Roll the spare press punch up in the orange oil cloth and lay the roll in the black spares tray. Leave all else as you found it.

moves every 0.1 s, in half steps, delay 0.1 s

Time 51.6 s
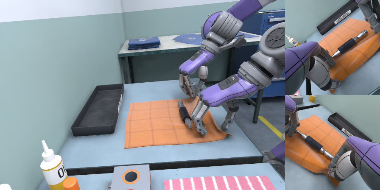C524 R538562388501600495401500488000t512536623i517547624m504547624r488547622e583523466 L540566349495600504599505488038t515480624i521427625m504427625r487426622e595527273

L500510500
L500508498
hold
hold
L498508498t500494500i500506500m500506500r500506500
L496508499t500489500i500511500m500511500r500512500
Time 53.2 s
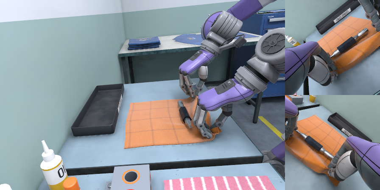C524 R538562388500600495401500488000t512536623i517547624m504547624r487547622e583523466 L539568349495600504599505488000t516460621i521446623m504445623r488445622e595527274

Lt500500501i500502500
Lt500501501i500501500m500500501r500503500
Lt500502501i500501500m500500501
Lt500503501i500500501r500502500
Lt500502501i500501500
Lt500495499i500504499m500501500
Lt501488496i499508497m500503499r500501500
Lt501486495i499509497m500504499
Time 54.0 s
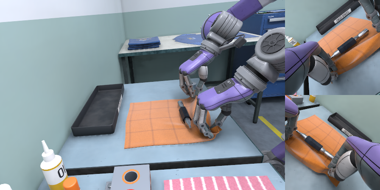C524 R538562388500600495401500488000t512536623i517547624m504547624r487547622e583523466 L539568349495600504599505488000t516461623i521447624m504447624r487449622e595527274

Lm500504499r500501500
Lt501486495i500510496r500502500
Lt502485494m500504499
L502504500i499510496
Lr500501499
Li499511496
Lr500501500
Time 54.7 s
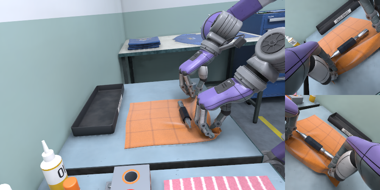C524 R538562388501600495401500488000t512536623i517547624m504547624r487547622e583523466 L539568349495600504599505488000t516461623i521448625m504449624r487452621e595527274

Lt502484494
Lt501484494m501504498r500501500
hold
Li498511496
Lt501484494
L500502500
L500498498i499512495
L498492498t502483493
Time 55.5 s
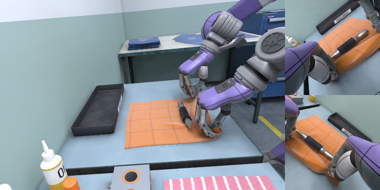C524 R538562388500600495401500488000t512536623i517547624m504547624r487547622e583523466 L539568349495600504599505488000t516461623i521448625m505450624r487453622e595527274

L496486499502504498500m500504498e490486492
L494482499503506495500
L491482498503504493500
L491484498501504494500
L491488498
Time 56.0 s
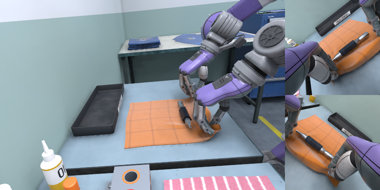C524 R538562388500600495401500488000t512536623i517547624m504547624r487547622e582523466 L537564349499600506599502485000t516461623i522448625m505450624r487453622e592524273

L493490497499500496500
L496494499
hold
hold
hold
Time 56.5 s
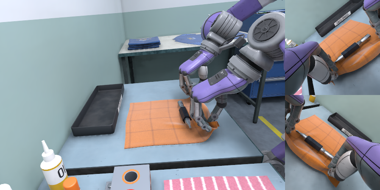C524 R538562388500600495401500488000t512536623i517547624m504547624r487547622e582523466 L536563348501600505599500485000t516461623i522448625m505450624r487453622e591523273

R494496499498500498500 L494496499502500498500
R488490501497502495500 L487492499501500496500
R484486501499502494500 L483488498501498494500
R482486502500502492500 L483488498500498492500
R478488503500502492500 L481490498502498491500
R474488502498502490500 L477492499502498489500
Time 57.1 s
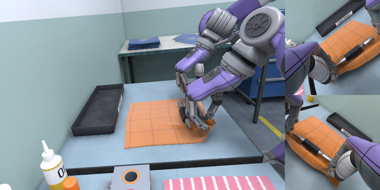C524 R534560388506600494401505489000t512536623i517548624m504547624r488547622e580521465 L533560348506600506599495485000t516461623i522448625m505450624r487453622e588522274

R472490502497502488500 L475494499501498487500
R472492502499502488500e480482492 L477496499501498487500
R474496502499500488500 L477496499499500488500
R474498502499500488500 L479500498499500488500
R476502501499502488500 L480502500502498489500
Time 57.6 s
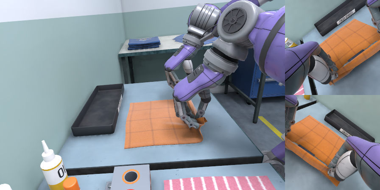C524 R528558389515599493402514490000t512536623i517548624m504547624r488547622e576518463 L528559348516598507598485486000t516461623i522448625m505450624r487453622e583521277

R478502501498502490500 L481502498502498491500
R482502502498500492500 L483500498500500492500
R484500501498500492500 L487500499500500492500
R490500500
L498500500
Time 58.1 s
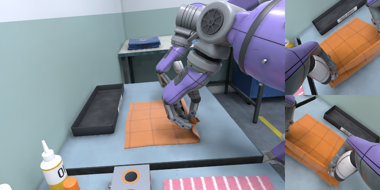C524 R523558389525596491403524491000t512536623i517548624m504547624r488547622e573516460 L523559348526596508596476487000t516461623i522448625m505450624r487453622e579520281

hold
hold
hold
hold
R496504501502500498500 L496504499500500498500
R492506502501500494500 L492506500501500494500
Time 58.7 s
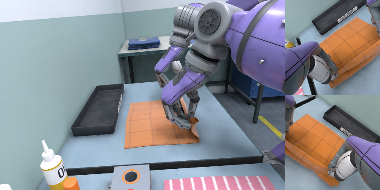C524 R523558389525597491403524491000t512536623i517548624m504547624r488547622e573516460 L523559348525596508596476487000t516461623i522448625m505450624r487453622e579520281

R490508502498498492500 L490508500500502492500
R488510503498498492500 L490510500500502492500
R488512503500500490500 L489510498500500492500
R488512501500500490500 L487510499500500490500
R490512502500498490500 L489512498500502490500
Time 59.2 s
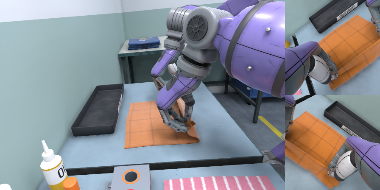C524 R520560389532594491405531490000t512536623i517548624m504547624r488547622e571516458 L521561348532594508594469486000t516461623i522448625m505450624r487453622e577520283

R492512502500498490500 L492514500500502490500
R494512501500498492500 L496514499500500490500
R497514503500500492500 L496514499498500492500
R498514502502500491500 L498514498498502492500
R498512502503500493500 L498512498499502494500
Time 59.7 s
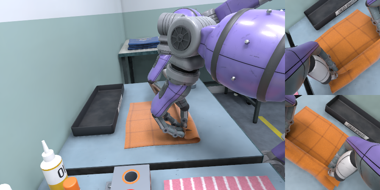C524 R519564389541591491409540489000t512536623i517548624m504547624r488547622e569516455 L519565348541591507591460486000t516461623i522448625m505450624r487453622e574520287

R500508502 L498506498499500496500
R500504502
hold
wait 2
R498498502t504515495i502489495m500498498r500502500 Lt501486495i498510496m500502499r500498500
Rt504506498i503500499m500506500r500508500 L500498498t500496498i499500498m500495500r500491501
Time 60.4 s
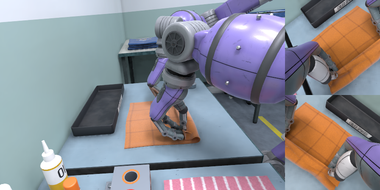C524 R519566389543590492410542489000t512536623i518548625m504547624r488547622e569517454 L519566348544590506589458485000t516460623i521448626m505450624r487453621e573520288

R498494502t503496501i502513501m500514501r500515500 L500496498t499507501i500490500m499487501r500487500
R498492502t502491501i502517501m500517501r500516500 L500492498t500512501i500487500m500486501r500485500
R498488502t501489502i501516500 L498488498t499514502i500488500m500489501r500489500
R500486500t500494501i501508500r500506500 L498484498t500507501i500494500m500495500r500493500
R498480500i500502500 L498480498
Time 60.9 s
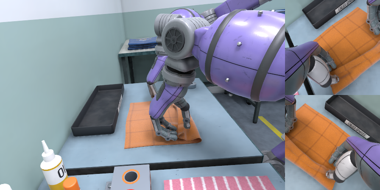C524 R519564390543590492410542489022t515528624i521566625m504565625r487565622e569516454 L519564347543590506590458486022t515472624i521435625m504435625r487435622e573520288

R497476503 L498476498
R497472505 L497470497e492484493
R499472504 L497470497e492482492
R500482502 L500482498
hold
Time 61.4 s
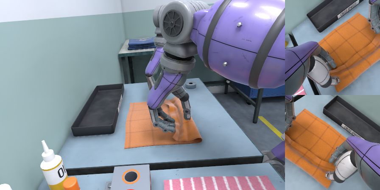C524 R518557391542590492410542489024t515527624i521566625m504566625r487566622e568514455 L518558347543590506590458486024t515472625i521434625m504434625r487434622e571517287

hold
hold
R507498494501500504500 L496496493501508504500
R514498489500500510500 L493490487500516508500
R519498486501502514500 L492488483500520510500
R523496485501504516500e506502509 L492488483501522512500
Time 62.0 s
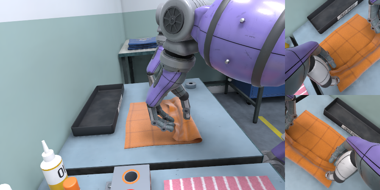C524 R520557389538592492408537489024t515527624i521566625m504566625r487566622e569514456 L517556345540591503590461479024t515472625i521434625m504434625r487434622e572515284

R527496482501504516500 L490486482501524514500
R526496480502504518500 L489486480499524515500
R528496477502502520500 L489486476499528515500
R530494477502504520500 L487486476501530514500
R532496477502504520500 L485492477505530513500
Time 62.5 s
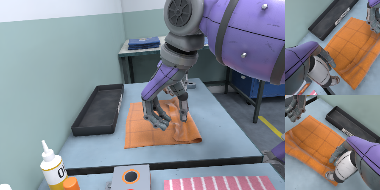C524 R525556385524597493403523493024t515527624i521566625m504566625r487566622e570516457 L515553340530595496587471461024t515472625i521434625m504434625r487434622e574513280

R534498476505504521500 L481498478506532511500
R535502474503504522500 L478500476506534511500
R537504471503504522500 L478498476506534511500
R537508471503504522500 L481500478506532509500
R539510471503502522500 L481500478506532509500
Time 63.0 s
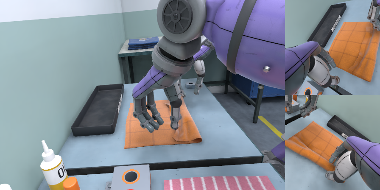C524 R533555378504600495400504497024t515528624i521566625m504566625r487566622e572521454 L509552334518598494574483435024t515472625i521434625m504434625r487433622e576512277

R537512471503502522500e502520473 L479500478506532511500
R535510472502504520500 L481500478506532511500
R533510474502504520500 L481500478506530509500
R533510474502502518500 L481500480506528509500
R532508477502502518500 L484500483506526507500
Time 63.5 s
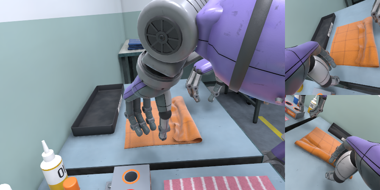C524 R542558371484599498401484500024t515528624i521566625m504566625r487566622e573527447 L503552328508600496553493416024t515472625i521434625m504434625r487433622e576511276

R530508479503502516500 L484500485504526507500
R526508480503502514500 L484500485504524507500
R521508483501502512500 L487500487503518505500
R512506489500502508500 L492500493503510503500
R505502497 L498500498500504502500
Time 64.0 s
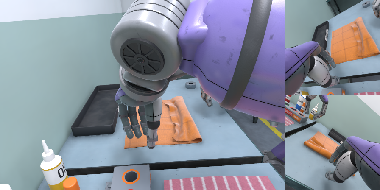C524 R549560365470596500404470501024t515528624i521566625m504566625r487566622e574532439 L499552324501600500534499406024t515472625i521434625m504434625r487433622e573510279

hold
hold
hold
Rt515506500i501510501m500505502r500501500
Rt538523492i503537497m500521506r499512502
Rt549542477i504561485m500552500r497542499
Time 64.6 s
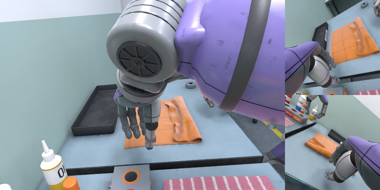C524 R549560365469595500405469502024t518528625i521568626m504567626r487566622e575532438 L499552324500600500532500405024t515472625i521434625m504434625r487433622e573510279

Rt535555462i504558476m501574480r496558490
Rt503556456i503536478m501557477r496562474
Rt492535471i502517485r498538476
Rt487518485i501509491m500510491
Rt493506495m500507492
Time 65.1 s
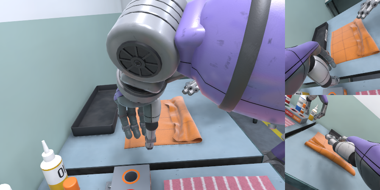C524 R549560365469595500405469502029t561600576i526640600m504647609r482642601e575532438 L499552324500600500533500405024t515472625i521434625m504434625r487433622e573510279

R498502500r500499500
R498508500500500502500t498501500r500503496e496496501
R496516501501500504500t499500501
R494522499501500506500
R494526499501500506500t500500501
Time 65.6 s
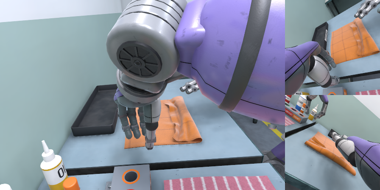C524 R549562365468595500405468502029t556604574i527644597m504653602r483641603e574532438 L499552324500600500533500405024t515472625i521434625m504434625r487433622e573510279

R494528499499500506500
R494530499499500506500
R492530500499500506500
R491528498499500506500t501500500
R493524497499500506500e502500500
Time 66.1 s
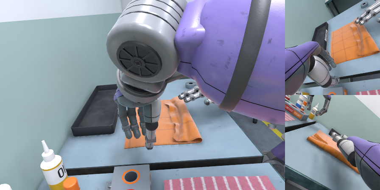C524 R547569365463593501407463502030t556604574i527644597m504653602r483641602e577534439 L499552324500600500533500405024t515472625i521434625m504434625r487433622e573510279

R496520499
R496512499500500502500t499500500
Rt498501500
R500500500
Rt499500500
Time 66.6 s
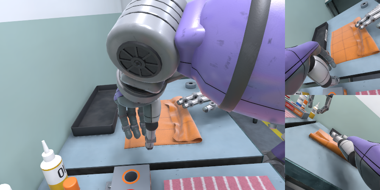C524 R545573364460591501409460502030t557603574i527644597m504653602r483641602e577534438 L499552324500600500533500405024t515472625i521434625m504434625r487433622e573510279

Rt512495499i499496504m500496505r499503497
Rt518492498
Rt518491498i499497504m500496505
Rt517490497i500498502m500498502r500503497
Rt516489497i500499501
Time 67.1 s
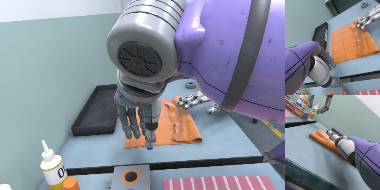C524 R545573364460591501409460502034t573596572i526640601m504649607r482644599e577534439 L499552324500600500532500405024t515472625i521434625m504434625r487433622e573510279

Rt515488497r500502497
Rt515487496
Rt515486495r500500499
Rt514485494r500499501
Rt513485494
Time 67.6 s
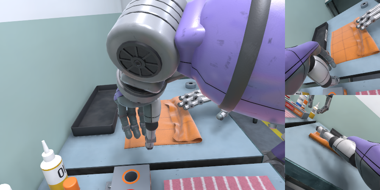C524 R545573364460591501409460502050t595579567i526639602m504648607r482646596e577534439 L499552324500600500533500405024t515472625i521434625m504434625r487433622e573510279

Rt511485494
Rt509486494
Rt508485494
Rt508483493
R498504498496500501500t508481492
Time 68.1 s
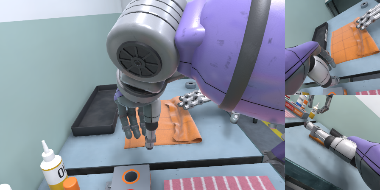C524 R545573364460591501409460502075t613554557i526639602m504648607r482645597e577534439 L499552324500600500533500405024t515472625i521434625m504434625r487433622e573510279

R497508497495500503500t507481491
R495514497493500504500t505481491
R497516497490500502500t503481491
R497516497490500502500t502481491
R497514497490500502500t501480490
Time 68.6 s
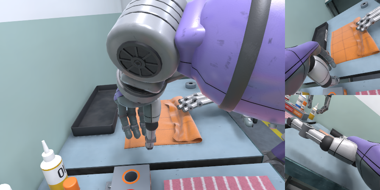C524 R544575364458591496409458504096t622528545i526639602m504648607r482645597e579535439 L499552324500600500533500405024t515472625i521434625m504434625r487433622e573510279

R497514497490500502500t500484491
R497510497492500502500t499488494
R498506498
Rt500497498
R500502500
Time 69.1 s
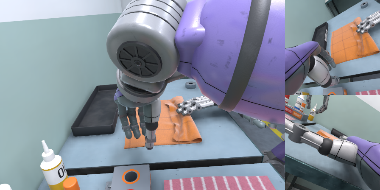C524 R544578362456589490410457507096t622504534i526640601m504648607r482645597e580536440 L499552324500600500533500405024t515472625i521434625m504434625r487433622e573510279

Rt500499499
hold
R500500500500500500500
R500502500
R502504500
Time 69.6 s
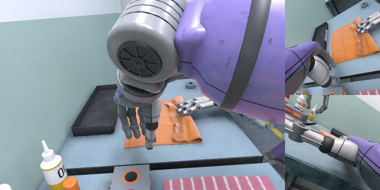C524 R544578363456589490410456507096t623503533i526640601m504648607r482645597e580536440 L499552324500600500533500405024t515472625i521434625m504434625r487433622e573510279

R498506500
R490506500
R484506500
R482506500e490492500
R482506500
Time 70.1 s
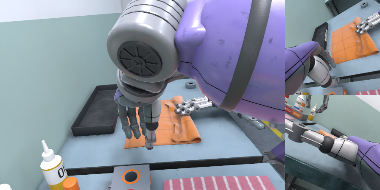C524 R542579362455589490410456507096t623503532i526641600m504649606r482645597e580536440 L499552324500600500533500405024t515472625i521434625m504434625r487433622e573510279

R482504500 L500500500
R482504500
R482506500
R482506500
R482506500
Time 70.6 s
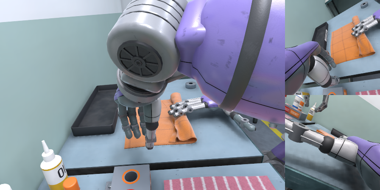C524 R537580363455589490411456507096t623503532i526640600m504649606r482646596e579535440 L499552324500600500533500405024t515472625i521434625m504434625r487433622e573510279

R482506500
R482506500
R485504499
R492504500
hold
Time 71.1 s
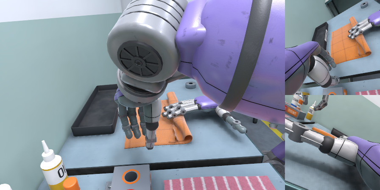C524 R533580362455589490410456507096t623503532i526640601m504649607r482646596e578534440 L499552324500600500533500405024t515472625i521434625m504434625r487433622e573510279

hold
R492504500
R482506500500500500500e491494498
R477506499e489492496
R477504499498500500500
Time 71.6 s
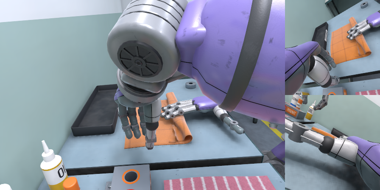C524 R531581362455589490411456507096t623503532i526640601m504648607r482646596e577534440 L499552324500600500533500405024t515472625i521434625m504434625r487433622e573510279

R480504500498500500500
R480506500
R478506501500500500500r500498503
R480506500500500502500r500497504
R482504500r500496505
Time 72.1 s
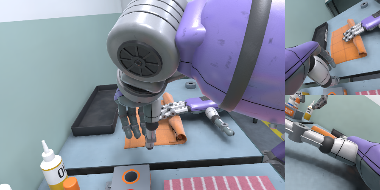C524 R525581362454588490411454507096t623503532i526640601m504648607r482646596e575533439 L499552324500600500533500405024t515472625i521434625m504434625r487433622e573510279

R482502500r500496504
R480504500498500500500r500498502
R480504500
R477504499498500502500r500501499e493494495
R479504498r500501499e490492494
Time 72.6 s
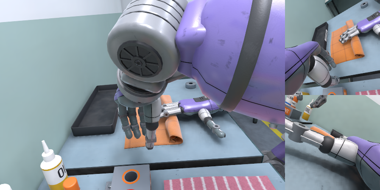C524 R521582363452587491412453507096t623503532i526639601m504648607r483644599e575532438 L499552324500600500533500405024t515472625i521434625m504434625r487433622e573510279

R488502501
hold
hold
hold
hold
R500494500
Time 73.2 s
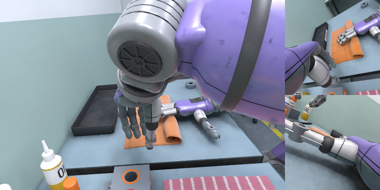C524 R518582362451587490413452507096t623503532i526639601m504648607r483645597e574531437 L499552324500600500533500405024t515472625i521434625m504434625r487433622e573510279

R500488500
R504484499
R508482498
R514482499500500498500
R518484500
